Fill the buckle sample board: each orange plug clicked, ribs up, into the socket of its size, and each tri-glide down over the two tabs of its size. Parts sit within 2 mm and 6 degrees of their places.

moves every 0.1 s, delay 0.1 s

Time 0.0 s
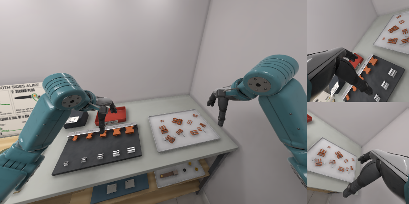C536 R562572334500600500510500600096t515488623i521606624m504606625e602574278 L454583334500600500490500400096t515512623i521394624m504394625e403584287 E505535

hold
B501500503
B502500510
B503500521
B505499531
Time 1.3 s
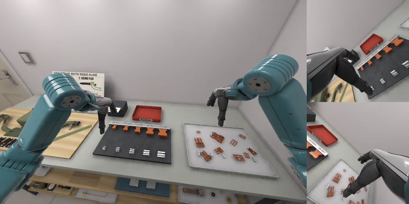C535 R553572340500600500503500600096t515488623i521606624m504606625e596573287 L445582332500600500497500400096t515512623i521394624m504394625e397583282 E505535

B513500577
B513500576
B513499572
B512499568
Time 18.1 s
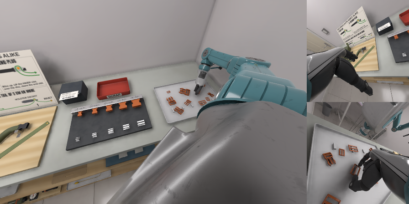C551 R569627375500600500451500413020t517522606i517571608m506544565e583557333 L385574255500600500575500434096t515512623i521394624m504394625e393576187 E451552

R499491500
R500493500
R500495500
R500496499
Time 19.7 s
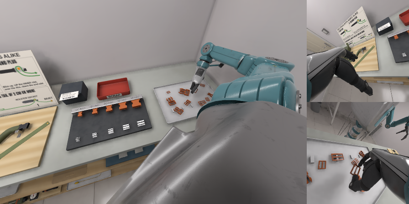C551 R557617366501600500439501420020t517522606i517571608m506544565e593557323 L385575255500600500575500434096t515512623i521394624m504394625e393576187 E451552

R472496480500508501500t500502500i500495498m500501499
R472496481500508501500
R472497481499508500500e505505492
R472499481499508500500
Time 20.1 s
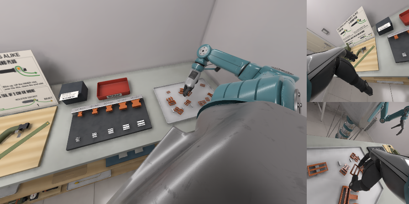C551 R545615357500600500430500428021t517522607i517570608m506544564e596561318 L385575255500600500575500434096t515512623i521394624m504394625e393576187 E451552

R471498481500508501500
R470496481500508501500
R471498480500508501500
R471500480500508501500e501502497
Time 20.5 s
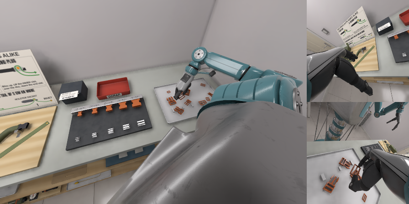C551 R533614349501600500422501437021t517522607i517570607m506545564e597562315 L385574255500600500575500434096t515512623i521394624m504394625e393575187 E451552

R469500480500508501500
R467499480499508501500
R468498481499508501500
R469498482500508501500
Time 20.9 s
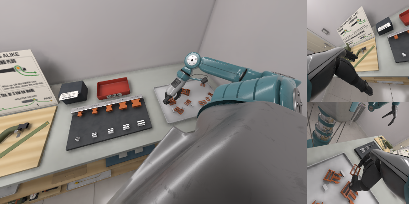C551 R519614340500600500415500447021t517522607i517570607m506545564e596562317 L385574255500600500575500434096t515512623i521394624m504394625e393575187 E451552

R470499483500507501500
R469500483500507500500e491489517
R467501483500506500500
R467501483500504501500
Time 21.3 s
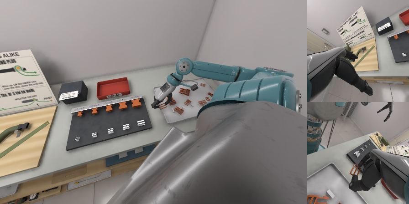C551 R505613332501600500410501457021t517522607i517570607m506545564e591558325 L385574255500600500575500434096t515512623i521394624m504394625e393575187 E451552

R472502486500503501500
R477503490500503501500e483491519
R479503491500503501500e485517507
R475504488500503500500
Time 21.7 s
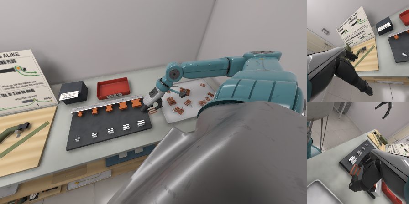C551 R494614326500600500408500461021t517522607i517570607m506545564e584556332 L385574255500600500575500434096t515512623i521394624m504394625e393576187 E451552

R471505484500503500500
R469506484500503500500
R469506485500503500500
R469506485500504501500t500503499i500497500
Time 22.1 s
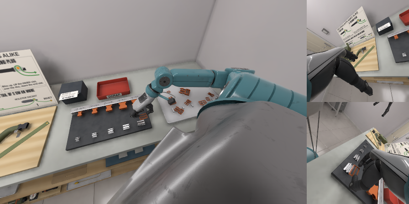C551 R481616320500600500406500465017t517523606i517567606m506545564e572574331 L385574255500600500575500434096t515512623i521394624m504394625e393575187 E451552

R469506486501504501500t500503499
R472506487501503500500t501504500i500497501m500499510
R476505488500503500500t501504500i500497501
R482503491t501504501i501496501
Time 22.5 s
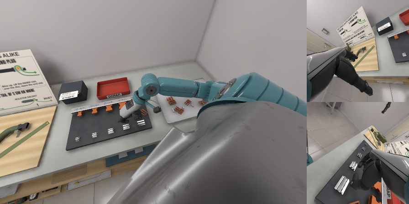C551 R469619314500600500405500470012t517527606i518564607m506543569e559586329 L385574255500600500575500434096t515512623i521394624m504394625e393575187 E451552

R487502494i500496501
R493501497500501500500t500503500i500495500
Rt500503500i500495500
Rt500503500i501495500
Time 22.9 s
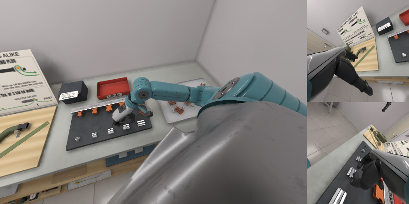C551 R464620312500600500404500472005t518531606i518559608m506543574e555588328 L385574255500600500575500434096t515512623i521394624m504394625e393575187 E451552

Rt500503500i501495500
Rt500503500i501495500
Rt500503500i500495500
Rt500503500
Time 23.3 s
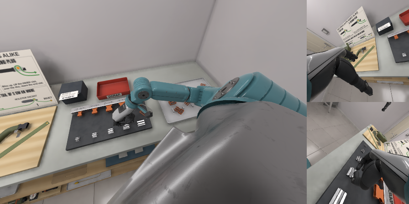C551 R464620312500600500404500472000t518535607i519554608m506543574e555588328 L385574255500600500575500434096t515512623i521394624m504394625e393575187 E451552

R502500503500499500500t500496500i499510500
R506501507500497500500t499489500i498517499
R511501513500494500500t499486500i498519499
R515500518500491500500
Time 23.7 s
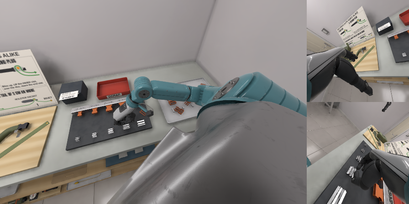C551 R466620314500600500405500469009t517530607i518564608m506544574e558585330 L385574255500600500575500434096t515512623i521394624m504394625e393575187 E451552

R518499522500489500500i499505500
R520500523500487500500
R520501522500486500500
R517501520500485500500
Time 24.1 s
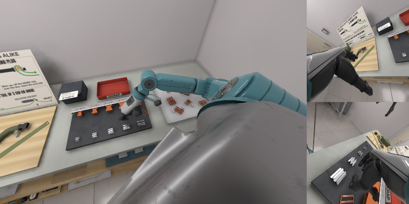C551 R474620323500600500412500453020t517522607i517572608m506544574e565577333 L385574255500600500575500434096t515512623i521394624m504394625e393575187 E451552

R515501518500485500500
R513501516500486500500
R512501513500486500500
R510502511500486500500
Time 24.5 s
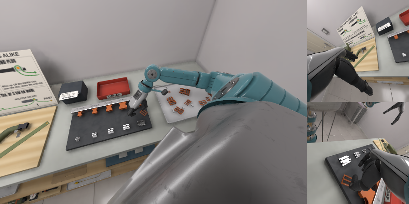C551 R480620330500600500424500435021t517522607i517572608m506544574e566574335 L385574255500600500575500434096t515512623i521394624m504394625e393575187 E451552

R507506509500488499500
R504511506500491499500
R503513504500495500500
R502511503501498500500
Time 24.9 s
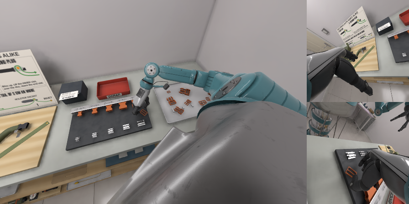C551 R483623334500600499435499424021t517522607i517572608m506544574e564575335 L385574255500600500575500434096t515512623i521394624m504394625e393575187 E451552

R501508501501499500500
hold
R500501500
hold
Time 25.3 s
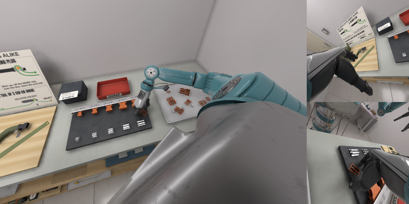C551 R483626334500600500436500423021t517522607i517572608m506544574e564576335 L385574255500600500575500434096t515512623i521394624m504394625e393575187 E451552

hold
R500501500
R500502500
R500503499
R500503499
R500503500
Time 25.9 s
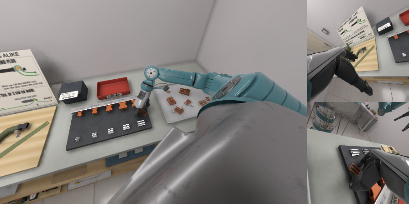C551 R483627334500600500436500423021t517522607i517572608m506544574e564576335 L385574255500600500575500434096t515512623i521394624m504394625e393575187 E451552

R501503500
R501503500
R500503500
hold
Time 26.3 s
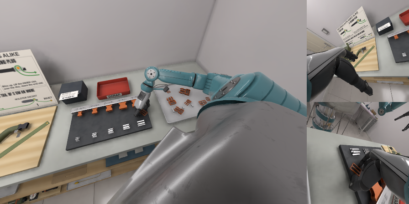C551 R483628334499600500436500423020t517522606i517571607m506544574e564576335 L385574255500600500575500434096t515512623i521394624m504394625e393575187 E451552

hold
Rt500503500i500498501
Rt500505500i500496501
hold
R501503500i501496501
Ri501496501
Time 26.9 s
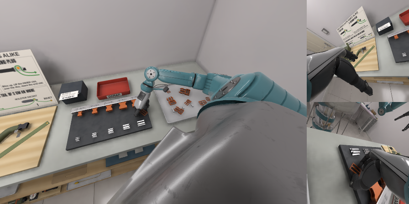C551 R483628334499600500436500423014t517526606i517568607m506544574e563577335 L385574255500600500575500434096t515512623i521394624m504394625e393575187 E451552

Rt501502500i501496501
Rt501502500i500496501
Rt500499500i499500500
Rt500501499i500498499m500500498
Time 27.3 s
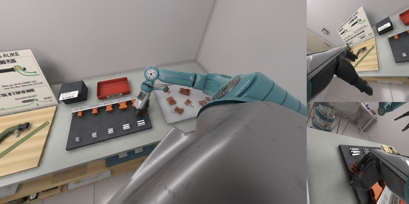C551 R483628334499600500436500423012t517527606i518565607m506544574e563577335 L385574255500600500575500434096t515512623i521394624m504394625e393575187 E451552

Rt500502499m500500497
R501502500t500503499i500497499m500500497
Rm500500497
Rm500500497
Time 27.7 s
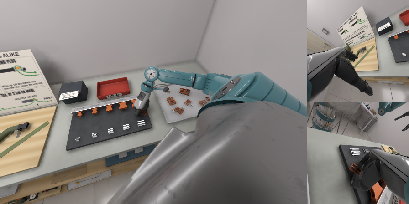C551 R483628334499600500436500423012t517528606i518565607m506544571e563577335 L385574255500600500575500434096t515512623i521394624m504394625e393575187 E451552

Rm500500497
R501501500t500501500i500497500m500500497
R501499500
R501497500
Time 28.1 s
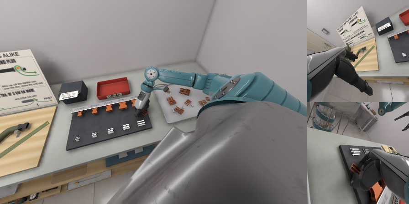C551 R483628334500600500436500423012t517528606i517565608m506544567e564576335 L385574255500600500575500434096t515512623i521394624m504394625e393575187 E451552

R501494500t500500499m500500501
R500492500
R499492500i500498499m500500502
R500492500
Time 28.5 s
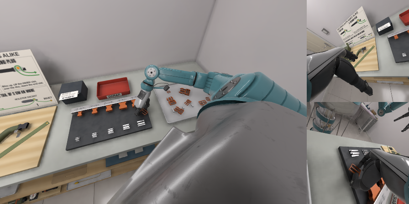C551 R483625334500600500436500423012t517527606i517565608m506544568e564575335 L385574255500600500575500434096t515512623i521394624m504394625e393575187 E451552

R500492500i500499499
R500494500m500500501
R500496500
Rt499500500
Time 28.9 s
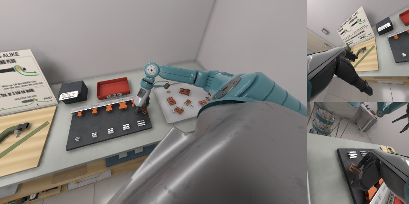C551 R483622334500600500436500423012t517527606i518565607m506544569e564574336 L385574255500600500575500434096t515512623i521394624m504394625e393575187 E451552

hold
hold
R498499498499497499500t500502500i500497500
R495498496499494498500i500497499m500500499
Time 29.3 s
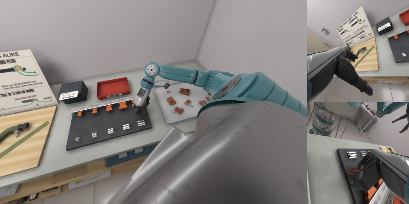C551 R483622334500600500438500422012t516527606i518565607m506544569e563575336 L385574255500600500575500434096t515512623i521394624m504394625e393575187 E451552

R492498494499491497500m500500498
R490498492499488496500t501503499i501496499
R488497489499485495500t500503499
R486496487499484495500m500501499
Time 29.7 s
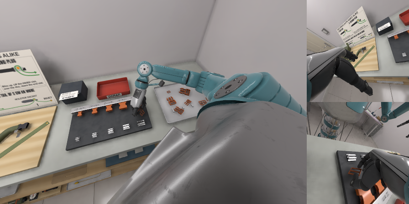C551 R479621330506600499452502412012t517527607i518564608m506544567e553577337 L385574255500600500575500434096t515512623i521394624m504394625e393575187 E451552

R485497487499483495500
R486498487499483494500
R486498486499483494500
R486498486499483494500e464498500
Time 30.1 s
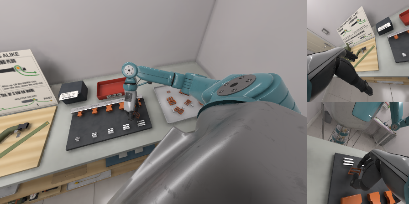C551 R474620324514599500476503403012t517527607i518564608m506544567e537580338 L385574255500600500575500434096t515512623i521394624m504394625e393575187 E451552

R486499486499483495500e466493501
R488500485498483495500e468491501
R488502484498483494500e468491499
R488503484499484495500e467492498
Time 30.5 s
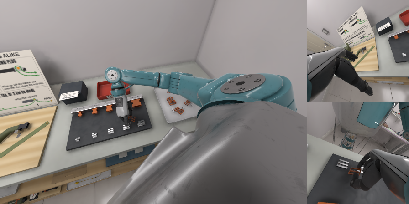C551 R468620318523597502502502400012t517527607i518564608m506545567e523577338 L385574255500600500575500434096t515512623i521394624m504394625e393575187 E451552

R489503484499485495500e470492497
R491504486499487496500e473492496
R492503490499490497500
R495502493499493498500e486494497
